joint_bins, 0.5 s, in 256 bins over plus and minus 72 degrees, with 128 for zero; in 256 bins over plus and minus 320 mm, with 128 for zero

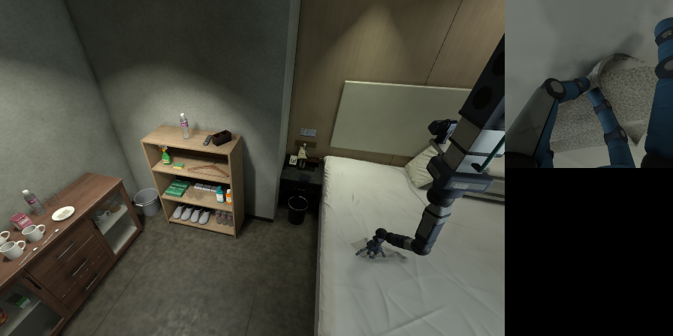R joints -29 -16 78 0 -63 24, 141 78 16, 0 0 -100, 100 9 0, 0, tips 0 -9 147, 93 0 144, 0 7 147, -101 0 140. Torso joints 488. Base. Camera -953 763 1529, 79 14 -60, 17 -99 0

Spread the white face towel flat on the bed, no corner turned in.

137 136 123 127 125 120 0 128 128 128 127 128 128 128 128 128 128 128 128 128 128 128 128
